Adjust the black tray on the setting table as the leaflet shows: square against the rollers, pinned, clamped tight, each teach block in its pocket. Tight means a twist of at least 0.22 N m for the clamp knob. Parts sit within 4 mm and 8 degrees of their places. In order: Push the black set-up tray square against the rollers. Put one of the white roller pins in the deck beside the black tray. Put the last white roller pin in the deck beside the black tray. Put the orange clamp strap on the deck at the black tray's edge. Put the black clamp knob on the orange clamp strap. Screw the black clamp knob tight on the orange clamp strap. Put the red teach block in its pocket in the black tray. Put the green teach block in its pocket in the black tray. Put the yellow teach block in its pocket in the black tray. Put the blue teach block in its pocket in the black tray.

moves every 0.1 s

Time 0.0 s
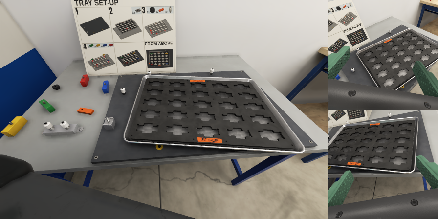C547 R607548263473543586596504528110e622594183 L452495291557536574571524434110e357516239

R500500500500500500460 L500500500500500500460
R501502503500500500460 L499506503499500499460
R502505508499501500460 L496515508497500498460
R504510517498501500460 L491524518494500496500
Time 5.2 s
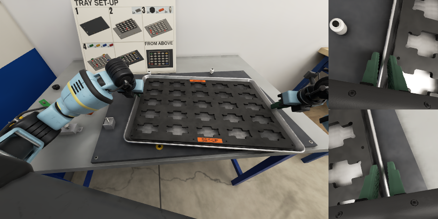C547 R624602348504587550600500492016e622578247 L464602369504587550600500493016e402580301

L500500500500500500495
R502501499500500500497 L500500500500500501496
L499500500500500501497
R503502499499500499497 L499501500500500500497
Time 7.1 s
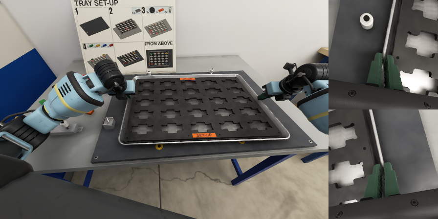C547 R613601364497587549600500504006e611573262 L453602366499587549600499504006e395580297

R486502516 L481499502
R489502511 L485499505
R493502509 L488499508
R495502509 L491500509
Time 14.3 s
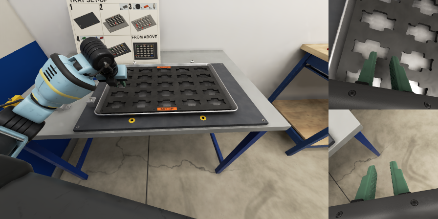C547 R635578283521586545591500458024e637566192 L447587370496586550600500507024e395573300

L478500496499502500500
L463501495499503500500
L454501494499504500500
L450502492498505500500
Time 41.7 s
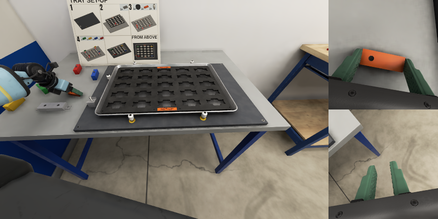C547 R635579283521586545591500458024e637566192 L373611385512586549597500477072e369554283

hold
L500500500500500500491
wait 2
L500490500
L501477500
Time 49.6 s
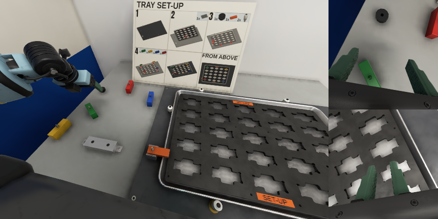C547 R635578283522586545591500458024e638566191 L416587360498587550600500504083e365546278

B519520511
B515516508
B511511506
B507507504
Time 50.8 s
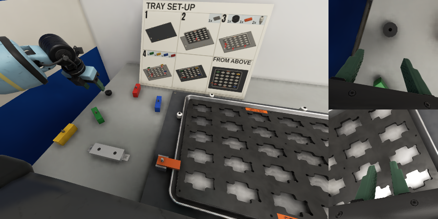C547 R635578283521586545591500458024e637566192 L418591368502594533599503485059e372547287

L505508519487513503500
L504508519487513504500
L504509520487513504500
L504510520487513503500
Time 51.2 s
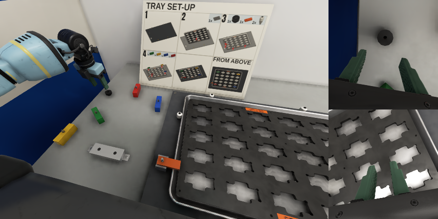C547 R635578283521586545591500458024e638566192 L420594377502599513594502465059e385547299

L504511518487512503500
L503513514490510503500
L502514509494507502500
L500510504497503501500
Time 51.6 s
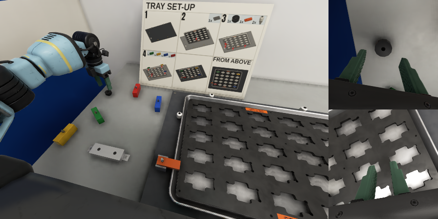C547 R635578283521586545591500458024e637566191 L421599382500600500588500452059e400548308

hold
hold
hold
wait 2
L499500501
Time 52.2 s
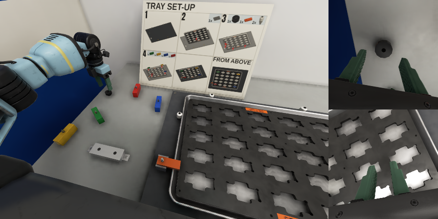C547 R635578283521586545591500458024e637566191 L421600383500600500588500452059e401548309

hold
hold
hold
L502506502500496500500
L503513503500493500500
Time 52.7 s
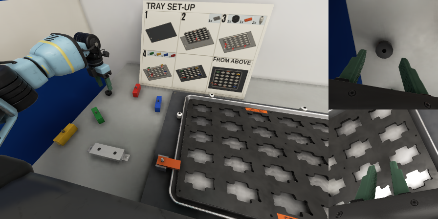C547 R635578283521586545591500458024e638566192 L421601383500600500589500455059e402548309

L502520502500493500500
L500523500501495500500
L499520499
L499514499
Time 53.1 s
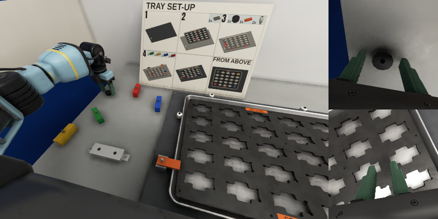C547 R635578283521586545591500458024e638566191 L422609384500600500592500461059e403552309

L500507499
hold
hold
L500500500500500500495
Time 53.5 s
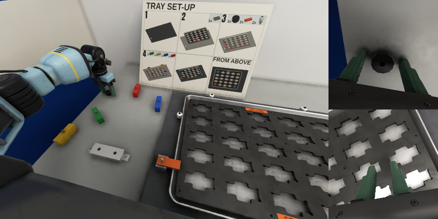C547 R635578283521586545591500458024e637566192 L421611383500600501592500461059e403553309

hold
L500500500500500500495
L500500500500500500495
L500500500500500500495
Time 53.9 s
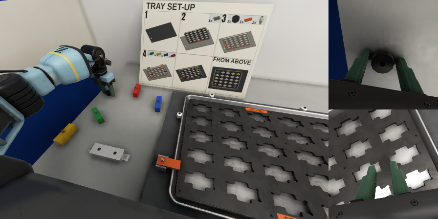C547 R635578283521586545591500458024e637566192 L421611383500600500592500461046e403553309

L500500500500500500495
L500500500500500500495
L500500500500500500495
L500500500500500500495
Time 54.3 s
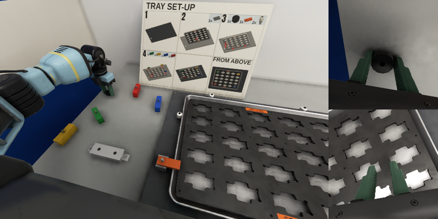C547 R635578283521586545591500458024e637566192 L421611383500600500592500461036e403553309

L500500500500500500495
L500500500500500500495
hold
hold
L500500500500500500495
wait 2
L499489500
L500476500
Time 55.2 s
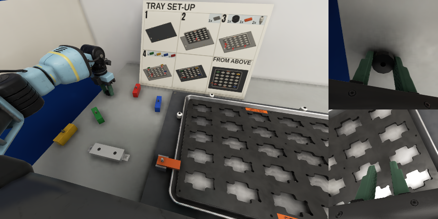C547 R635578283521586545591500458024e637566191 L421610383500600500592500461034e402553309

L504463496500499500500
L509457489
L518463478500498500500
L525476467500496500500
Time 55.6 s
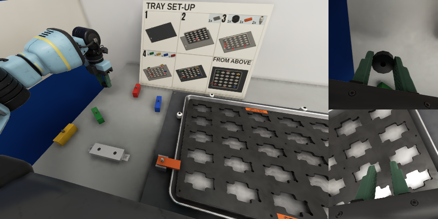C547 R635578283521586545591500458024e637566192 L426594378500600501593500463034e397546307

L530488461500496500500
L532496459499496500500e485498491
L533500458499496500500e489499493
L534500458499496499500e491500494
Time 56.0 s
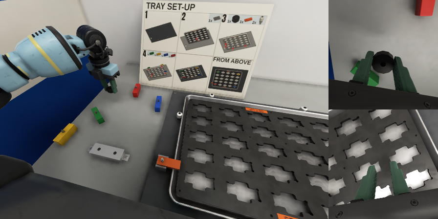C547 R635578283521586545591500458024e637566191 L439590361499600501595501469034e390545303

L534501457500495499500
L534501457500495499500
L533501458499496499500
L533501458499496500500
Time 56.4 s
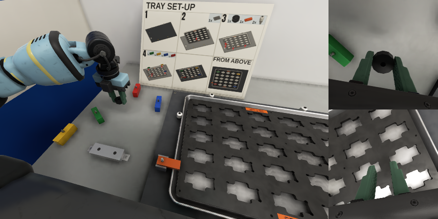C547 R635578283521586545591500458024e638566192 L452590344500600501597500474034e389545302

L534501457499496500500
L534501457499496499500
L534501458500496499500
L534500458500496499500e521497511
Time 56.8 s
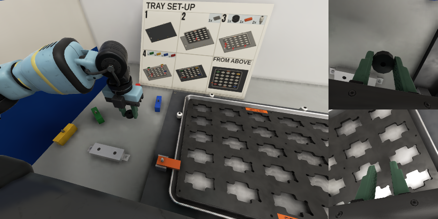C547 R635578283521586545591500458024e638566191 L469591323500600501598500481034e395546306

L533500458499496499500e525496512
L533500459499496499500
L533500458499496499500
L533499458500496499500
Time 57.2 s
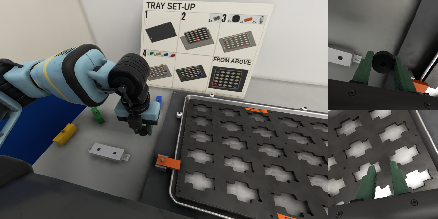C547 R635578283521586545591500458024e638566191 L483591305500600500599500487034e407545311

L533500458500496500500
L531500461500496500500
L524500470499497499500
L516500480499498499500
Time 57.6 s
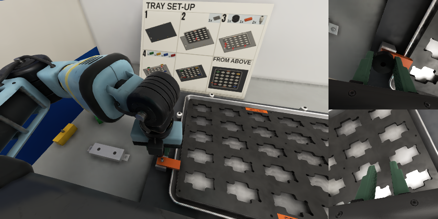C547 R635578283521586545591500458024e637566192 L496591289500600500600500493034e425545315

L508500490
hold
hold
hold
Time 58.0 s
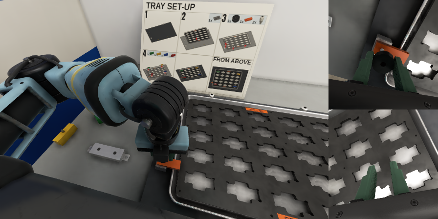C547 R635578283521586545591500458024e638566191 L498591286500600500600500494034e428545315

L498502501e498497499
L497504502
L498506502
L499507501
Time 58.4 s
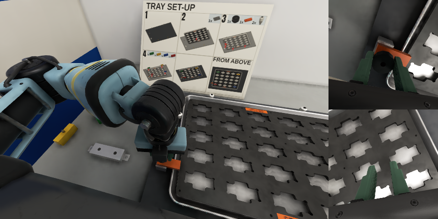C547 R635578283521586545591500458024e638566192 L497593287500600500600500494034e427545315

L500508500
L500509499
L500508500
L500506500
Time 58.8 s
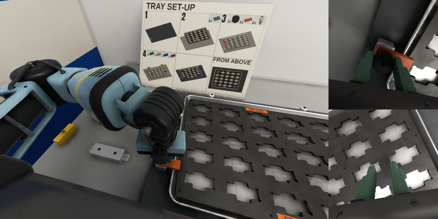C547 R635578283521586545591500458024e637566192 L497597287500600500600500494034e426548315

hold
L500501500
hold
hold
L500502500
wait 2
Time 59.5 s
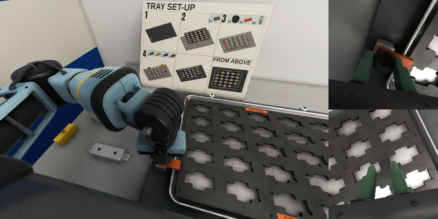C547 R635578283521586545591500458024e637566192 L497597287500600500600500494034e427548315

L500503500500523500500
L500503500501546500500
L500503500501554500500
L500503500501555501500
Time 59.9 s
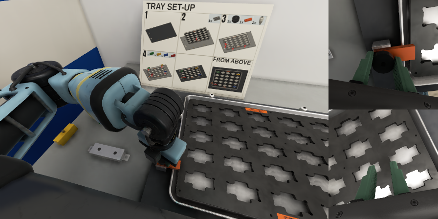C547 R635578283521586545591500458024e637566192 L497597287500600500583500444034e426549315

L500503500501555501500
L500502500501555501500
L499502500501555501500
L499502500501555501500
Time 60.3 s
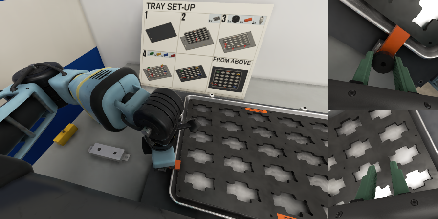C547 R635578283521586545591500458024e637566192 L497597287500600500505500400034e426549315

L499502500501555501500e501498500
L500502500501555501500
L500502500501555501500
L500502500501554501500
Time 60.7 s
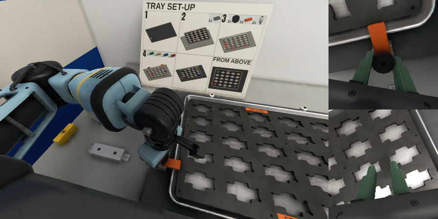C547 R635578283521586545591500458024e637566192 L497597287500600500430500428034e427549315

L500502500501555501500
L500502500501555500500
L500502500501555500500
L500502500501555501500
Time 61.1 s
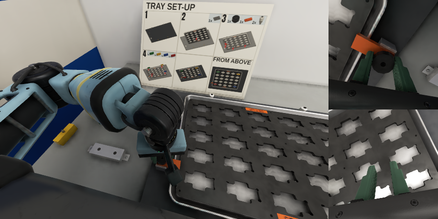C547 R635578283521586545591500458024e637566192 L497597287500600500400500502034e427549315

L500502500501555501500e501497500
L500502500500555501500
L500502500500555501500
L500502500501555501500
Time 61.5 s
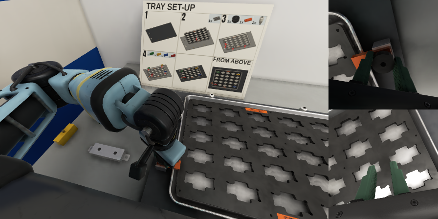C547 R635578283521586545591500458024e638566192 L497598287500600500434500575034e426549315

L500502500501555501500
L500501500501555501500
L500501500501554501500
L500501500501551501500
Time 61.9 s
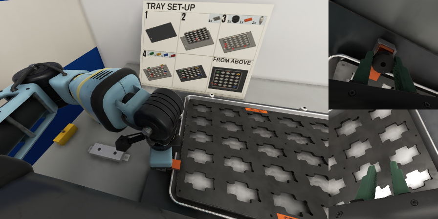C547 R635578283521586545591500458024e637566192 L497598287500600499508501600034e426549315

L500501500501532500500
L500501500501512500500
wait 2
L500501500501500500514
L500501500501500500512
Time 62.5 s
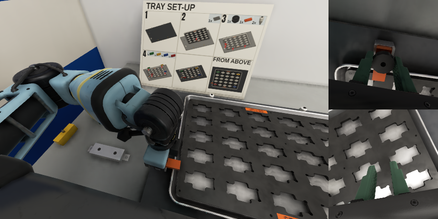C547 R635578283521586545591500458024e637566192 L497598287500600500528500596034e426549315

hold
hold
hold
hold
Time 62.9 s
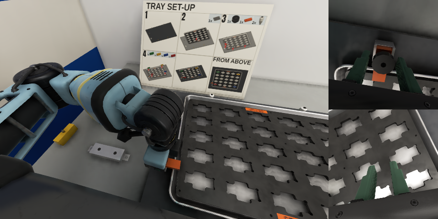C547 R635578283521586545591500458024e637566192 L497598287500600500528500596046e427550315

L500500500500496500500
L500500500500478500500e501497500
L500500500500458500500
L500500500499449499500
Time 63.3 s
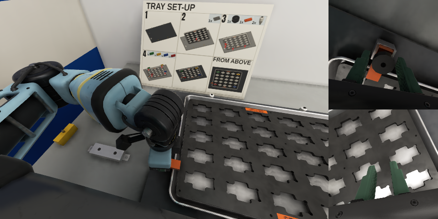C547 R635578283521586545591500458024e637566192 L497598287499600501495499600046e427549315

L500500500499447499500e499500500
L500500500500446499500
L500500500500446500500
L500500500499447500500e500499500
